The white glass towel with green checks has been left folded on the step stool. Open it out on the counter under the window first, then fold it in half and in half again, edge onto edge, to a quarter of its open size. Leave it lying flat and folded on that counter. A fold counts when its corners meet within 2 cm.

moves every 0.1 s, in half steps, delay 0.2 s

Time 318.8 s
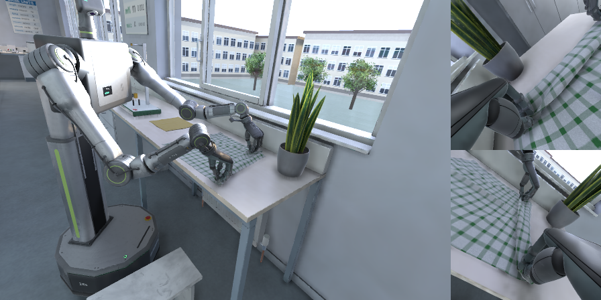C524 R501626457500600500579500561000t511555645i525556648m505569650r485557645l467560630e409610430 L549626538506600504431501573000t519453647i527438649m508440650r485443645l468441630e449584577

hold
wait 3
L496502505t504465483i496519491m498512494r500498500l499498500
L494500508t502483492i497505496m497500497r500490501l497489501
L491500508t499509500i497486500m497483499r499481501l498481501
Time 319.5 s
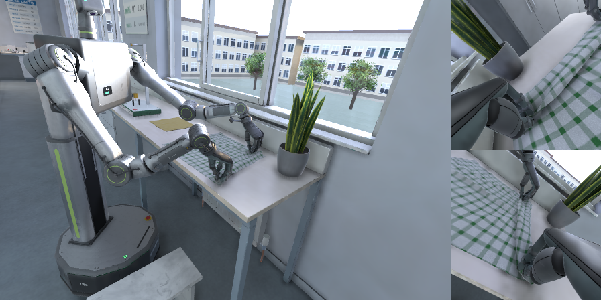C524 R501626457500600500579500561000t511555645i525556648m505569650r485557645l467560630e409610430 L549626539505600504431500573000t519453647i527438649m508440650r485443645l468441630e449584577

L491498508t498523502i496477501m498477500r500478500l500474500
L492496506t499528502i498477500m499480499r501485499
L493492505t500518501i499485500m499487500r501489499
L492492504t500505500i499495500r500492500l501496499
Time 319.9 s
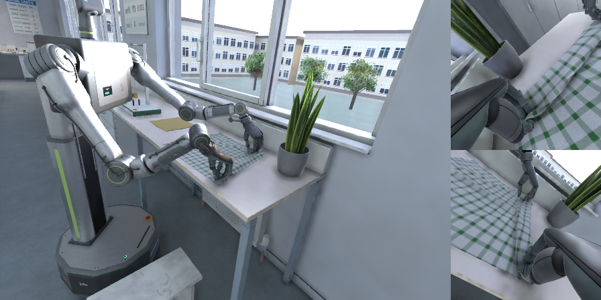C524 R501626457500600500579500561000t511555645i525556648m505569650r485557645l467560630e409610430 L548626540505600505431500573026t518465648i526421649m506422649r484423645l466418631e448585578

L492492504i500501500
L492494506r500497500
L492494506l500499500
L492494506
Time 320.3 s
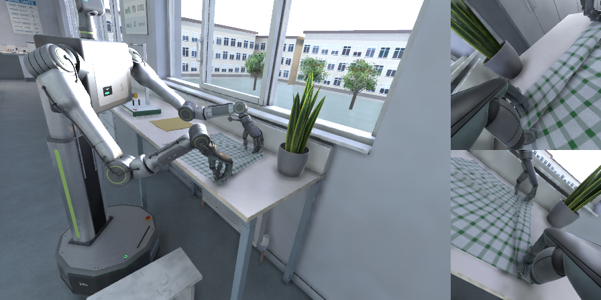C524 R501626457500600500579500561000t511555645i525556648m505569650r485557645l467560630e408610430 L547625541505600505431500573045t518476648i525413649m505413649r485413645l467411630e448586579

L493494505
L493494505
L492494506
L492494506
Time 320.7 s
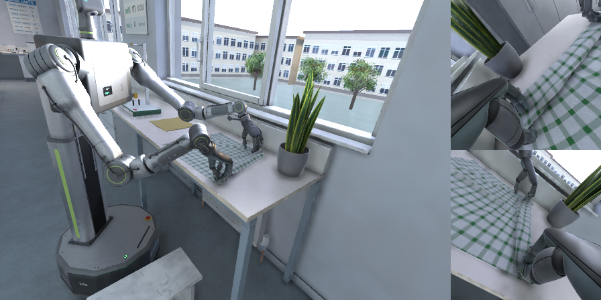C524 R501626457500600500579500561000t511555645i525556648m505569650r485557645l467560630e408610430 L546625542505600505432500573044t518475648i525413649m505413649r485413645l467410630e447586580

L492496506
L495496503
hold
hold
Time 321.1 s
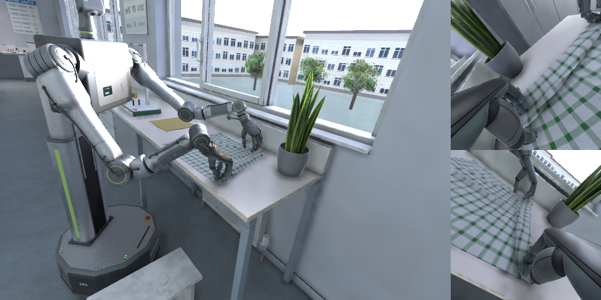C524 R501626457500600500579500561000t511555645i525556648m505569650r485557645l467560630e408610430 L545624543505600505431500573044t518475648i525413649m505413649r485413645l467410630e446587580

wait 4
L498498499
hold
hold
L498488499
L500478500
L504462498498498499500
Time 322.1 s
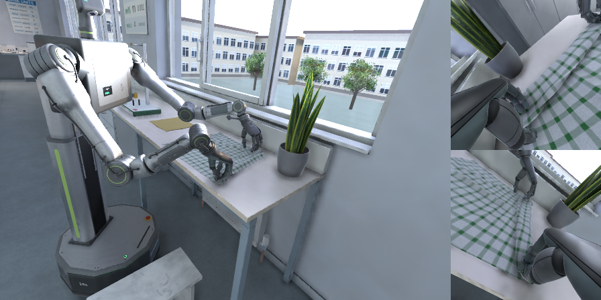C524 R501626457500600500579500561000t511555645i525556648m505569650r485557645l467560630e408610430 L545624543505600505431500573044t518475648i525413649m505413649r485413645l467410630e447587580

L511456493497494497500
L531460482490488494500
L550472471484482492500
L565486463479478488500
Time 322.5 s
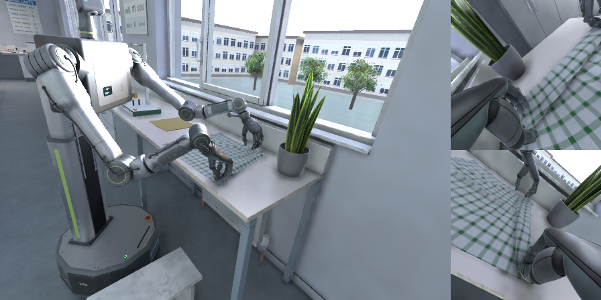C524 R501626457500600500579500561000t511555645i525556648m505569650r485557645l467560630e408610430 L546619542506600504431501572044t518475648i525414649m505413649r485413645l467410630e448585581

L569494461477476486500
Rt512533482 L558498465480480486500
L542500475485484490500
L521498484491492492500
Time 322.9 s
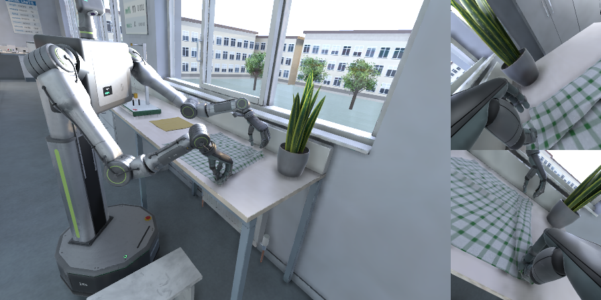C524 R501626457500600500579500561000t511556645i525556648m505569650r485557645l467560630e408610430 L557616536511599494423513562044t518475648i525414649m505413649r485412645l467410630e452580577

hold
hold
L497500500
hold
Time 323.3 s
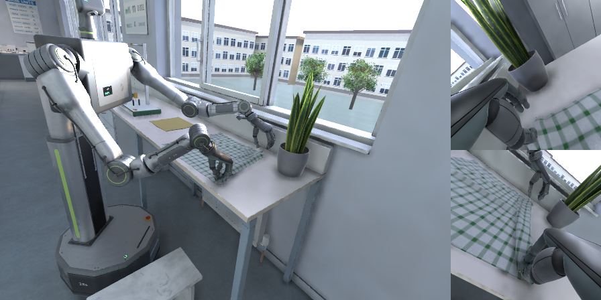C524 R501626457500600500579500561000t511556645i525556648m505569650r485557645l467560630e408610430 L563616532516598488420520556044t518475648i525414649m505413649r485412645l467410630e453578575

Lt500498500i500501500m500501500r500502500l500502500
Lt500494500i500504500m500505500r500505500l500506500
L497498497
L498496496t500495500i500504500m500505500r500505500l500505500
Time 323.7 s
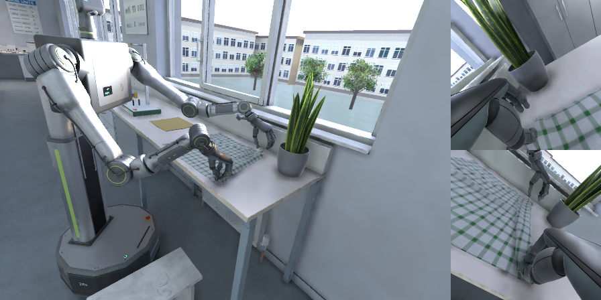C524 R501626457500600500579500561000t511556645i525556648m505569650r485557645l467560630e408610430 L563616532517598488420521556044t518475648i525414649m505413649r485413645l467411630e453578575

L499496492498500499500t500495500i500504500m500505500r500505500l500505500
L501496490t500496500i500504500r500505500l500505500
L499498489500500497500t500495500i500504500m500505500r500505500l500505500
L499498489500500497500t500495500i500504500m500505500r500505500l500505500
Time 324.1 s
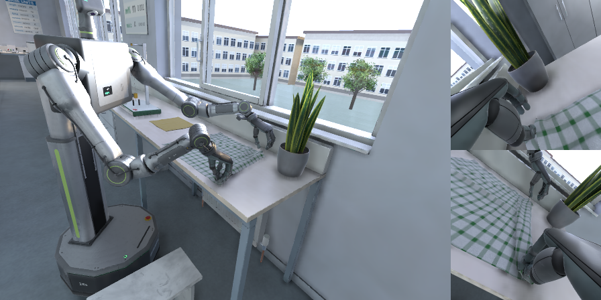C524 R501626457500600500579500561000t511556645i525556648m505569650r485557645l467560630e408610430 L563616532517598488420521556032t518468648i525419649m505419649r485419645l467417630e453578575

L499498489t500495500i500504500m500505500r500505500l500505500
L501498490497500497500t500495500i500504500m500505500r500505500l500505500
L501496490t500495500i500504500m500505500r500505500l501505500
L501498490t499495500i500504500m500505500r500505500l501505500
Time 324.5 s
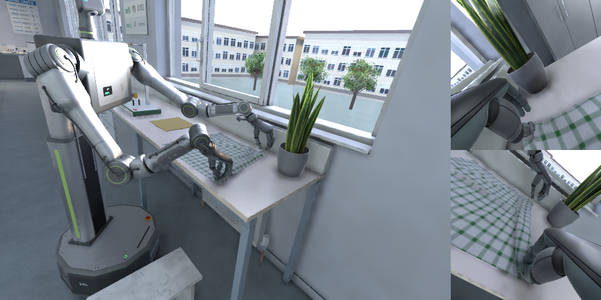C524 R501626457500600500579500561000t511556645i525556648m505569650r485557645l467560630e408610430 L564616530518598487420522556020t518462648i525424649m505426649r485426645l467424630e453578574

L499498489500500497500t499495500i500504500m500505500r500505500l500505500
L499498489t500495500i500504500m500505500r500505500l500505500
L499498489498500496500t500495500i500505500m500505500r500505500l500505500
L499498489t500495500i500505500m500505500r500505500l500504500
